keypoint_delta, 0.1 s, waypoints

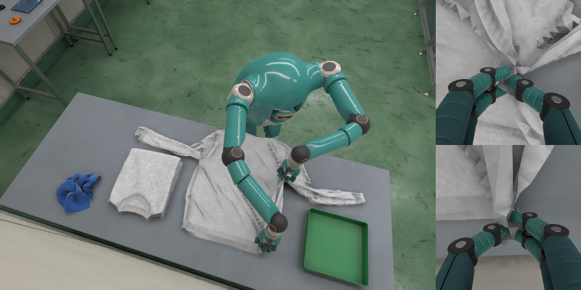R 211 1155 112, -8 96 -26, 96 0 -29, 0, tips 0 -7 147, 12 7 148, -12 6 148. L 335 1125 425, -3 100 -4, 69 -1 -72, 0, tips 0 6 146, 12 -6 147, -12 -5 147. Base. Camera 1218, 1 88 47, 100 -1 0

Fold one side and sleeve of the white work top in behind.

R489494502502500502502500502t500511495i500491496m500491496 L480488500505501513505499513t500483491i500513494m500513494 B500500500
